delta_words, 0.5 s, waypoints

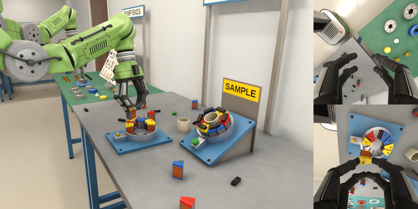R -77 247 739, 14 98 -17, 76 1 65, 22, tips 18 -19 146, 18 20 146, -18 6 142, -18 -5 142. L -411 184 1247, 14 99 -3, 19 0 98, 40, tips 18 28 147, 18 -28 147, -18 -28 146, -18 28 147. Base. Camera 1263, 0 31 95, 100 1 0

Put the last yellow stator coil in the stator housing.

R left 3 down 16 away 9 tipaway 1 ccw 2 close 15t500515494i500479492m500494497r500505497 L near 1 tipaway 0 close 1t500500500i500500500m500501500r500499500 B500500500
